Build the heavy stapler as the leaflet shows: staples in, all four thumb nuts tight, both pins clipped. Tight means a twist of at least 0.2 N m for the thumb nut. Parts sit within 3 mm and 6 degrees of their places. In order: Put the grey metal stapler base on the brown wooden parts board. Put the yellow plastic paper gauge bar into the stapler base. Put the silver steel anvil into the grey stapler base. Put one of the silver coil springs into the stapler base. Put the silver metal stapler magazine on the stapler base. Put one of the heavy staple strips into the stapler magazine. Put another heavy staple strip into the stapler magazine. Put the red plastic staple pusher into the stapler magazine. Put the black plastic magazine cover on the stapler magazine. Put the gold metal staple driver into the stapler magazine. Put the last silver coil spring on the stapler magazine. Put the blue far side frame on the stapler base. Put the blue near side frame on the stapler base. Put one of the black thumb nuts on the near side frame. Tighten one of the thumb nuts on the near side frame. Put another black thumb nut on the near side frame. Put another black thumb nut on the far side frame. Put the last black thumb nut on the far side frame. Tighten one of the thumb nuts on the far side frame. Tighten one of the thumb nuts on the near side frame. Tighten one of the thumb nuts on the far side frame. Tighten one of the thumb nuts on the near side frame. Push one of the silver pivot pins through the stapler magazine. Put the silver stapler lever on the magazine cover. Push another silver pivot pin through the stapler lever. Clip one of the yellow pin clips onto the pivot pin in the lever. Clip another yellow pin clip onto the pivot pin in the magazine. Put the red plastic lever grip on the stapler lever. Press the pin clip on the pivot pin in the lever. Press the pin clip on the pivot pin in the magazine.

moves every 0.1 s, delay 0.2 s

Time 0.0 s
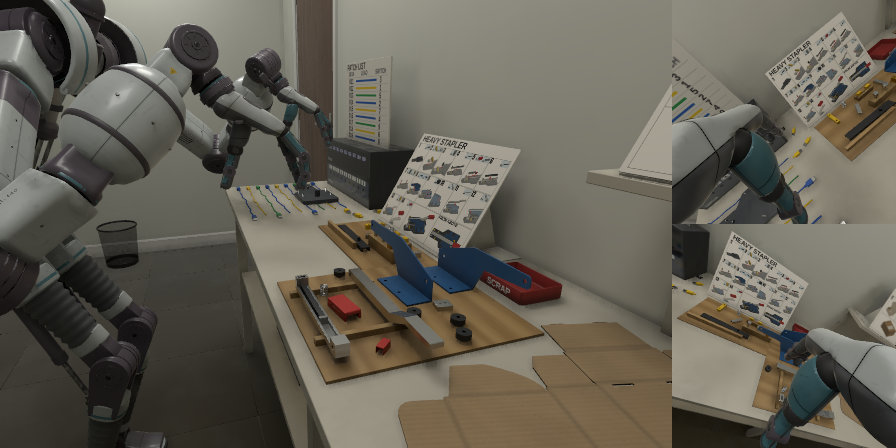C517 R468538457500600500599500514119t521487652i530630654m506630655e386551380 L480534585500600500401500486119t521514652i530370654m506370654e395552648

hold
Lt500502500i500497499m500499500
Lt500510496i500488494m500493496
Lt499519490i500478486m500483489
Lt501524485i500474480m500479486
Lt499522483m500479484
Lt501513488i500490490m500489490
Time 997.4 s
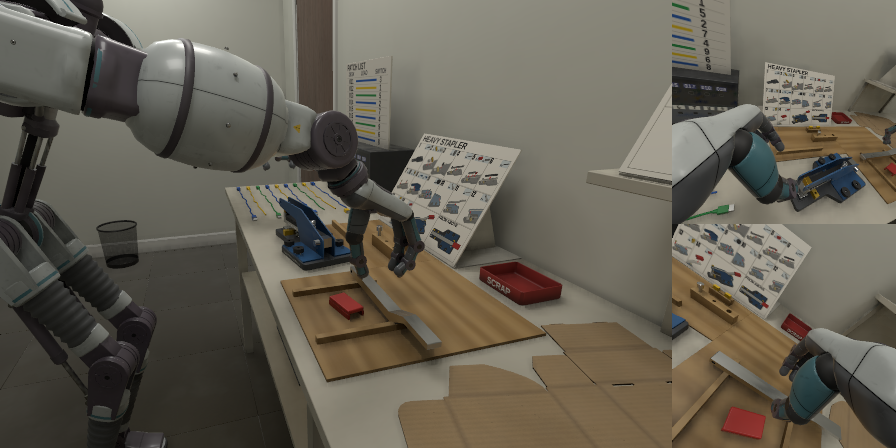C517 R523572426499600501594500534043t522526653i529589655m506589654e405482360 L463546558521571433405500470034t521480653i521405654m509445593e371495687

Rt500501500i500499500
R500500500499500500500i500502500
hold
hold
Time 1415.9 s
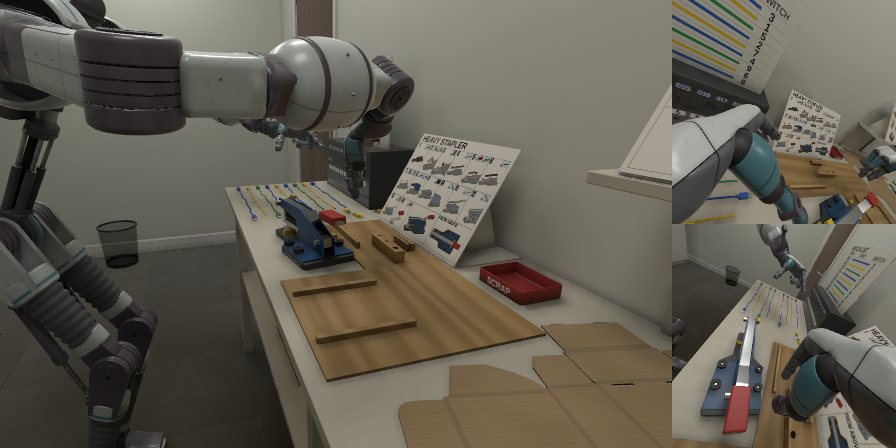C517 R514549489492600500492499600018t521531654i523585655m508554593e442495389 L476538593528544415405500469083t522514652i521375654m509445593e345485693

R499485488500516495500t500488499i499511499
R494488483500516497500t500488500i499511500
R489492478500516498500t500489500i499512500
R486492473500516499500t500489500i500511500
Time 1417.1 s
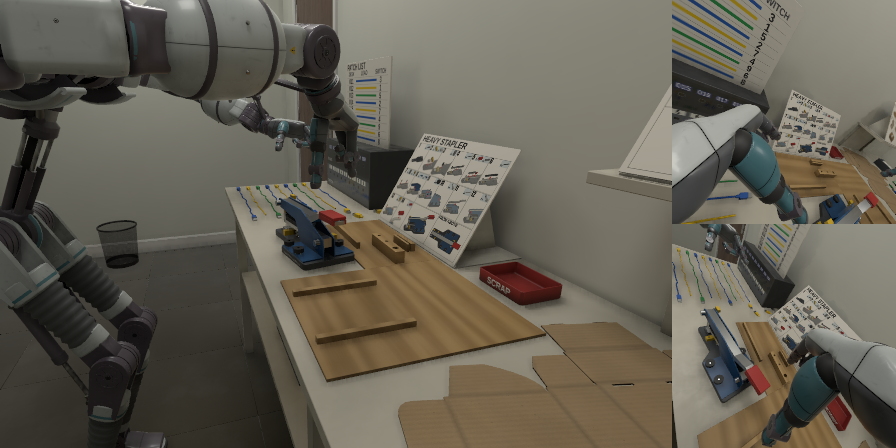C517 R502537463500600500558500582079t521490653i521626654m508554593e410483363 L476538593528544415405500469083t522514652i521375654m509445593e345485693

R484494473500516500500
R484494472500516501500
R484493473500516501500
R484493474500516500500
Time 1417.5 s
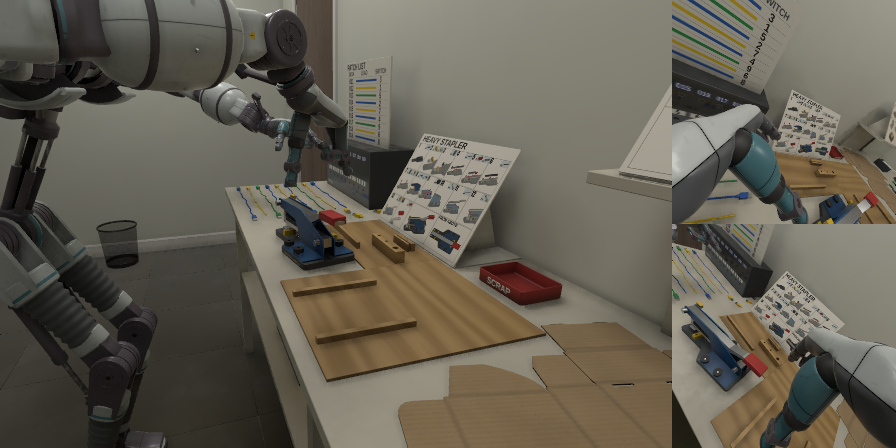C517 R496534452500600501575500566086t521486651i522630653m508554593e396480356 L476538593528544415405500469083t522514652i521375654m509445593e345485693

R486494478499514500500
R490496484499509500500
R495498491500505500500
hold
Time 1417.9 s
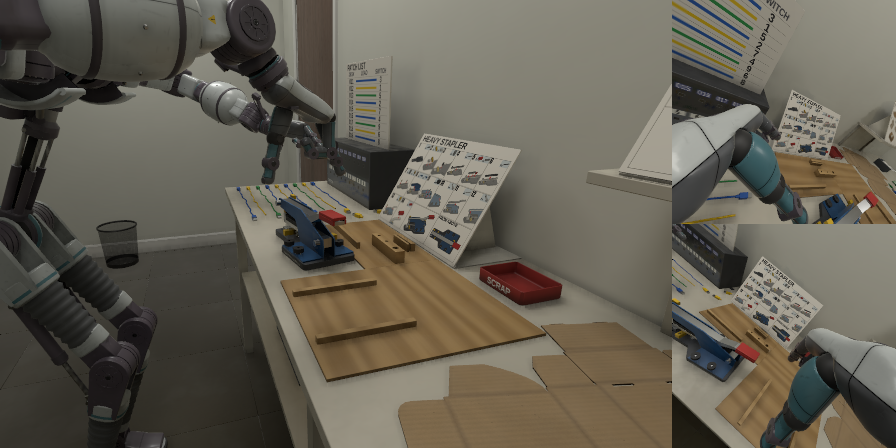C517 R489531442500600500587500549086t521486651i522630653m508554593e383477352 L476538593528544415405500469083t522514652i521375654m509445593e345485693

R500500499
hold
hold
hold
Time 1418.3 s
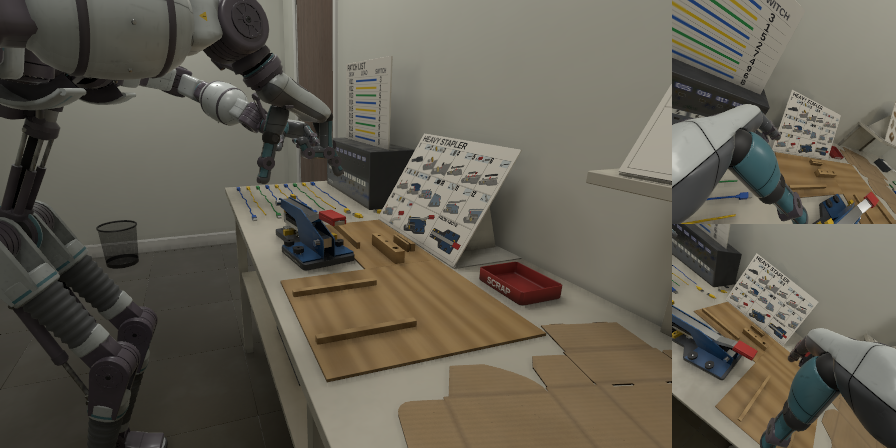C517 R489531440500600501588500547086t521486651i522630653m508554593e380476351 L476538593528544415405500469083t522514652i521375654m509445593e345485693

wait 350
R502501504500498500500t500508502i499491502
R505502509500495500500t500512502i499488502
R510504518500491500500t500514502i499486502
R515506525500487500500t500513500i500488500
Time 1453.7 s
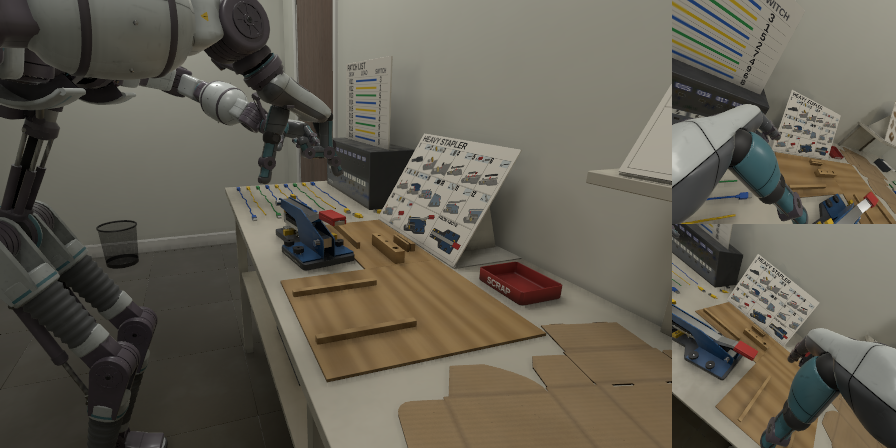C517 R489531442500600501587500549080t521489652i521625654m508554593e381477352 L476538593528544415405500469083t522514652i521375654m509445593e345485693

R518507530500484500500t500510500i500489500
R519507531500483500500t500510500i500490500e538506514
R518507531500483500500t500510500i500490500
R518507531500483500500t500511500i500490500
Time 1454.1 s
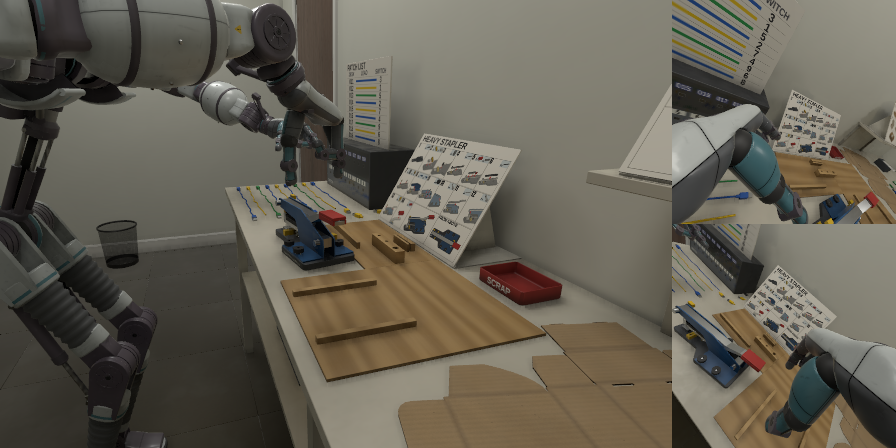C517 R495534452500600500577500564056t521505653i521609655m508554593e392480355 L476538593528544415405500469083t522514652i521375654m509445593e345485693

R517509530500483500500t500510500i500489500
R518508530501483500500t500509500i501489500
R518509530501483500500t500509500i501489500e536506520
R518509530500483500500t500509500i501488500
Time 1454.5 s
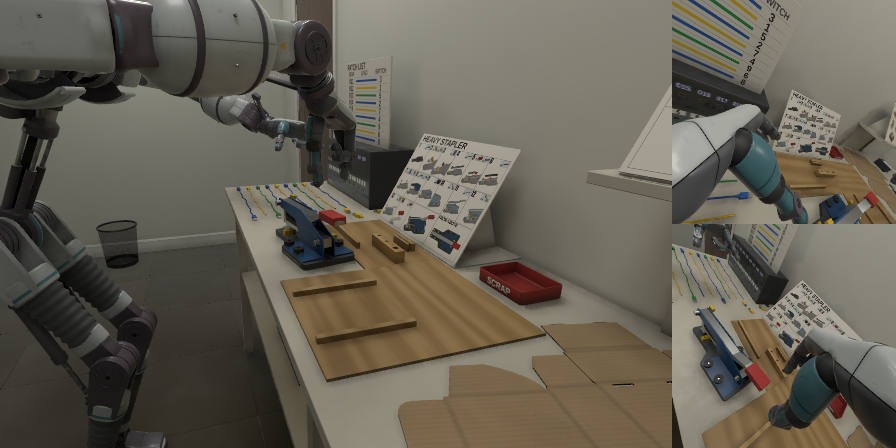C517 R503537464499600500559500581038t521517653i521597655m508554593e407483361 L476538593528544415405500469083t522514652i521375654m509445593e345485693

R517507530500483499500t500510500i501488500
R517506531500483499500t500510500i501488500
R516509530500483500500t500511500i501494500
R515509529500483501500t500511500i501494500
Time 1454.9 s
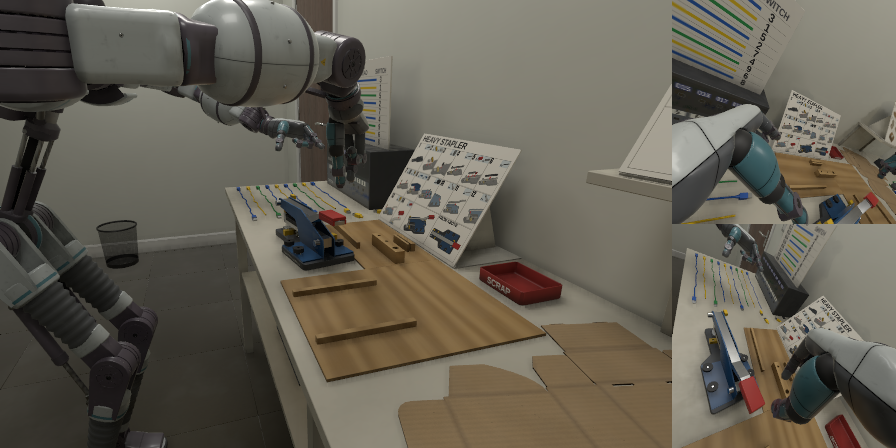C517 R510540476500600500538500593020t521528654i523583655m508554593e422486370 L476538593528544415405500469083t522514652i521375654m509445593e345485693

R510510524501483503500t500503499i500496499m500500499
R504513520501484505500t501512496i502484495m500500497
R498514516501485506500t500502500i500498500m500501500
R495514514500485507500t500502500i500499500m500500501e519507522
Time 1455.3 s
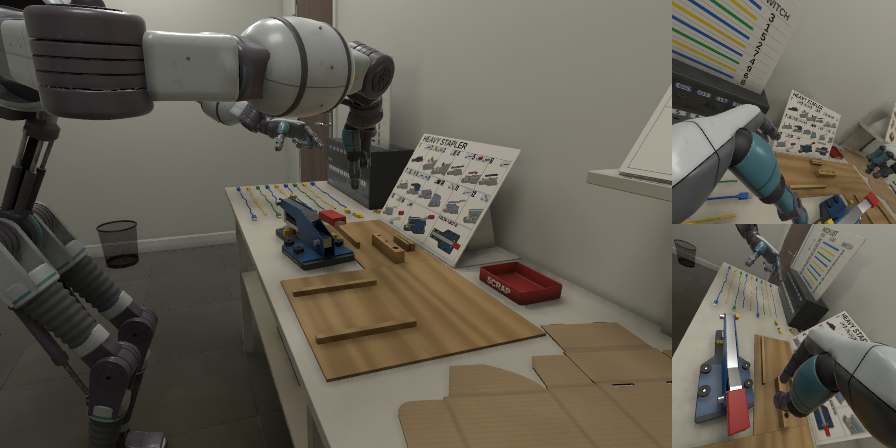C517 R515544487497600501514500599006t521538653i524575655m508554593e435490381 L476538593528544415405500469083t522514652i521375654m509445593e345485693

R494515512500485508500t501509498i501494498m500500499
R494515511500485508500t500499501i500503501m500500501
R494516512500485508500t500502500i500500501m501500500
R494516512500485508500t501507498i501495498m500500498
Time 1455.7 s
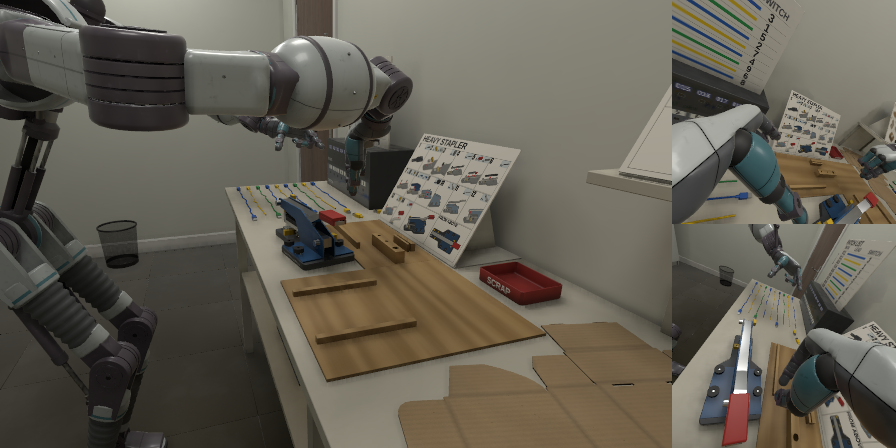C517 R513550492487599500493499600000t522546651i525567652m508554592e443494390 L476538593528544415405500469083t522514652i521375654m509445593e345485693

R492517510500485508500t500498501i499504501m500500501
R491519507499486507500m500500501
R491517504499491505500m500500502e507506513
R492515501
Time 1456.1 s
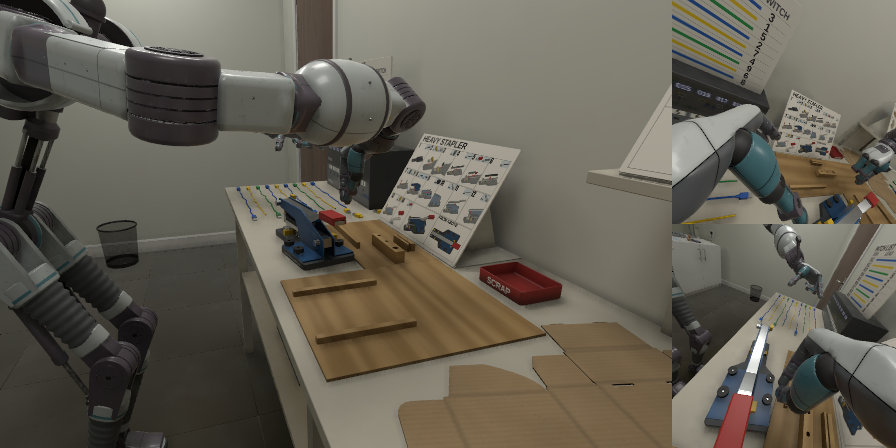C517 R509557496477597497472496596000t522547652i525569653m508554592e450499400 L476538593528544415405500469083t522514652i521375654m509445593e345485693

R493514498
R493514497
R494513496
R494512496
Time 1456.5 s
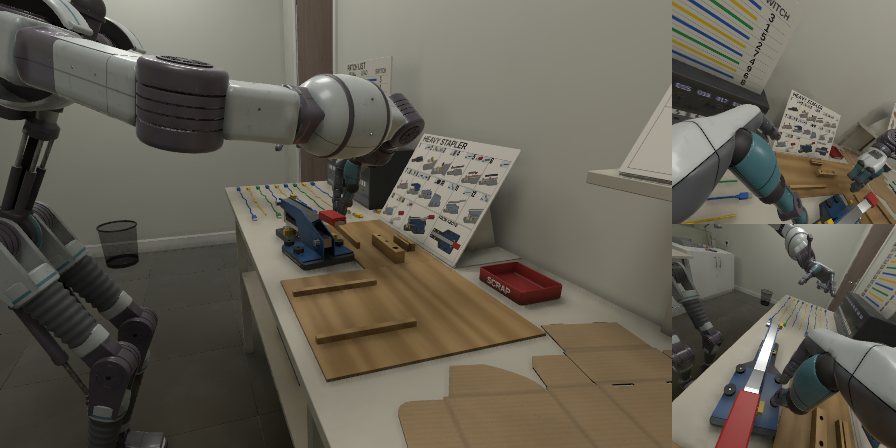C517 R506563497474596495467496594002t522542653i524574655m509554593e451502403 L476538593528544415405500469083t522514652i521375654m509445593e345485693

R494512496
R494511496
R495508497
R497505498
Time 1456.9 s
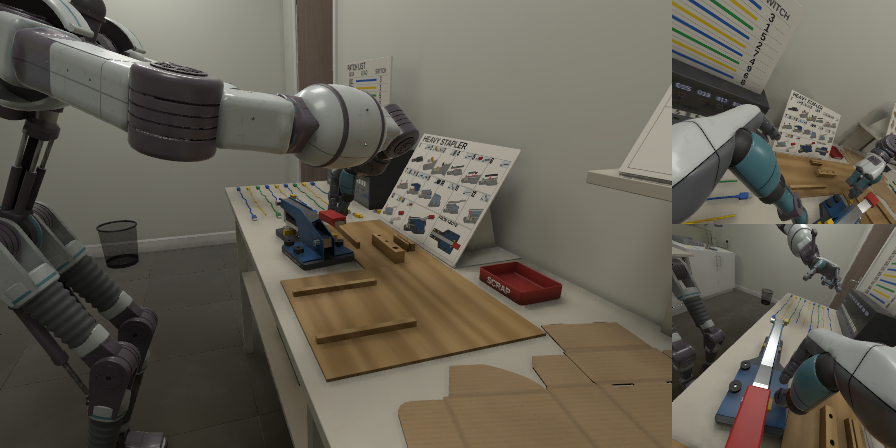C517 R504568495474596495467496594002t522542653i524574655m509554593e450504401 L476538593528544415405500469083t522514652i521375654m509445593e345485693

R499503499
hold
hold
hold
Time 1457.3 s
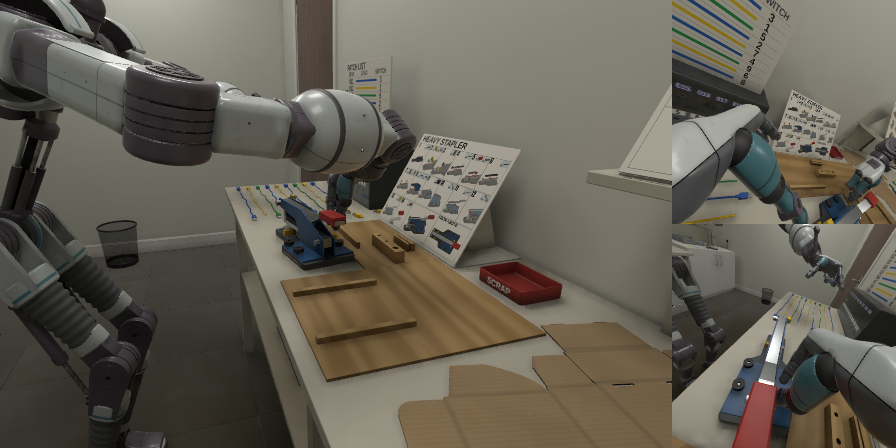C517 R503570494474596495467496594002t522542653i524574655m509554593e448505400 L476538593528544415405500469083t522514652i521375654m509445593e345485693

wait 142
R499500500
hold
hold
R499501500
R498501500
R498502500
